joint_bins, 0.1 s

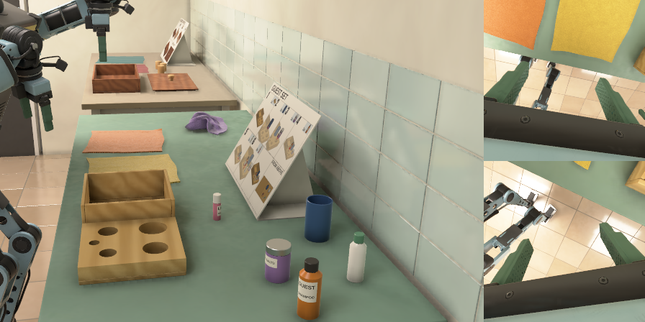R joints 60 71 -13 136 103 -106 9, 332 -310 1012, 0 23 -97, 75 -64 -15, 91. L joints 136 6 -81 84 -70 103 -84, 440 -34 1140, 0 0 -100, 24 -97 0, 91. Torso joints 418. Base. Camera 862 -1698 1391, 0 95 -33, 100 1 2

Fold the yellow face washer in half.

147 118 108 119 121 123 115 202 127 131 122 130 127 123 148 202 127 128 128 128
